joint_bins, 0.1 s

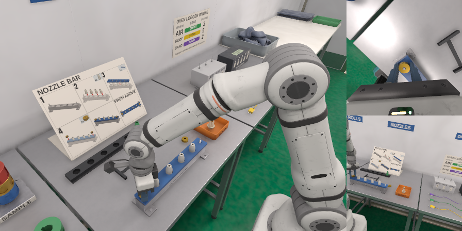R joints -24 23 111 0 46 151, 500 197 77, 0 0 -100, 79 -61 0, 29. Torso joints 455. Base. Camera 205 504 716, 43 -66 -61, -82 -57 4

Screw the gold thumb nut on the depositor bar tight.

128 128 128 128 128 133 102 128 128 128 128
